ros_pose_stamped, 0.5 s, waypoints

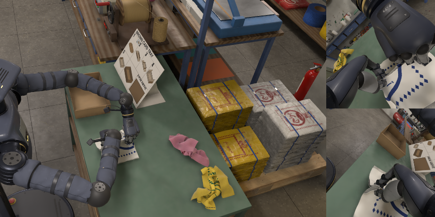R 468 -17 895, 0 0 -100, 1 100 0, 1, tips 15 32 125, 25 47 125, 7 49 126, -10 43 56, -22 41 51. L 587 -17 897, 0 0 -100, 0 100 0, 1, tips 16 -35 125, 25 -51 125, 8 -50 126, -10 -43 56, -22 -42 51. Base. Camera 226 -1037 2270, 33 62 -72, 93 -36 11
right_pose: {position: {x: 0.4679, y: -0.0172, z: 0.8951}, orientation: {x: -0.005, y: -1.000, z: -0.002, w: 0.001}}
right_gripper: {position: 0.0011}
right_thumb: {thumb_x: 0.0152, thumb_y: 0.0318, thumb_z: 0.1251}
right_index: {index_x: 0.0253, index_y: 0.0473, index_z: 0.1248}
right_middle: {middle_x: 0.0071, middle_y: 0.0486, middle_z: 0.1262}
right_ring: {ring_x: -0.0099, ring_y: 0.0430, ring_z: 0.0558}
right_little: {little_x: -0.0217, little_y: 0.0415, little_z: 0.0509}
left_pose: {position: {x: 0.5870, y: -0.0171, z: 0.8974}, orientation: {x: -0.001, y: -1.000, z: 0.002, w: 0.002}}
left_gripper: {position: 0.0009}
left_thumb: {thumb_x: 0.0157, thumb_y: -0.0345, thumb_z: 0.1245}
left_index: {index_x: 0.0247, index_y: -0.0511, index_z: 0.1250}
left_middle: {middle_x: 0.0084, middle_y: -0.0499, middle_z: 0.1257}
left_ring: {ring_x: -0.0100, ring_y: -0.0425, ring_z: 0.0558}
left_little: {little_x: -0.0217, little_y: -0.0415, little_z: 0.0508}
base: {forward: 0.0000, left: 0.0000, turn_left: 0.000}

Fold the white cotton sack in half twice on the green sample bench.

right_pose: {position: {x: 0.4657, y: -0.0192, z: 0.9099}, orientation: {x: 0.004, y: -1.000, z: -0.002, w: 0.001}}
right_gripper: {position: 0.0000}
right_thumb: {thumb_x: 0.0172, thumb_y: 0.0590, thumb_z: 0.1147}
right_index: {index_x: 0.0202, index_y: 0.0367, index_z: 0.1205}
right_middle: {middle_x: 0.0050, middle_y: 0.0360, middle_z: 0.1193}
right_ring: {ring_x: -0.0100, ring_y: 0.0433, ring_z: 0.0556}
right_little: {little_x: -0.0212, little_y: 0.0413, little_z: 0.0514}
left_pose: {position: {x: 0.5856, y: -0.0172, z: 0.9121}, orientation: {x: 0.007, y: -1.000, z: 0.002, w: 0.002}}
left_gripper: {position: 0.0000}
left_thumb: {thumb_x: 0.0175, thumb_y: -0.0605, thumb_z: 0.1145}
left_index: {index_x: 0.0211, index_y: -0.0404, index_z: 0.1203}
left_middle: {middle_x: 0.0046, middle_y: -0.0372, middle_z: 0.1187}
left_ring: {ring_x: -0.0102, ring_y: -0.0428, ring_z: 0.0555}
left_little: {little_x: -0.0213, little_y: -0.0415, little_z: 0.0508}
base: {forward: 0.0000, left: -0.0001, turn_left: 0.000}
